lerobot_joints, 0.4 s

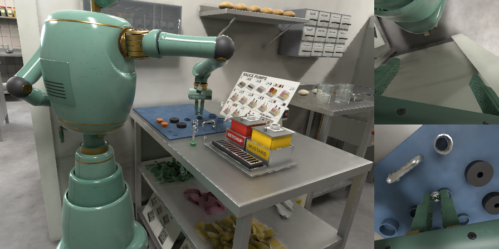R joints 103 72 -122 120 102 -80 34, 371 -349 926, 0 0 -100, -62 79 0, 14. L joints -50 -6 7 125 25 -81 45, 70 262 711, 1 2 -100, -53 85 1, 110. Torso joints 369. Base. Camera -723 -926 1271, 82 48 -32, 52 -85 5
{"right_j1.pos": 102.9, "right_j2.pos": 72.0, "right_j3.pos": -121.5, "right_j4.pos": 119.8, "right_j5.pos": 101.9, "right_j6.pos": -79.6, "right_j7.pos": 33.9, "right_grip.pos": 13, "left_j1.pos": -50.2, "left_j2.pos": -6.0, "left_j3.pos": 7.3, "left_j4.pos": 124.7, "left_j5.pos": 25.0, "left_j6.pos": -80.5, "left_j7.pos": 44.9, "left_grip.pos": 100, "t1.pos": 369.0, "forward.pos": 0.0, "left.pos": 0.0, "turn_left.pos": 0.0}

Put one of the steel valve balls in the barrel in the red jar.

{"right_j1.pos": 108.0, "right_j2.pos": 87.8, "right_j3.pos": -118.3, "right_j4.pos": 117.1, "right_j5.pos": 110.1, "right_j6.pos": -90.5, "right_j7.pos": 33.7, "right_grip.pos": 0, "left_j1.pos": -50.3, "left_j2.pos": -6.1, "left_j3.pos": 7.3, "left_j4.pos": 124.7, "left_j5.pos": 24.9, "left_j6.pos": -80.5, "left_j7.pos": 44.9, "left_grip.pos": 100, "t1.pos": 369.0, "forward.pos": 0.1, "left.pos": 0.1, "turn_left.pos": 0.0}
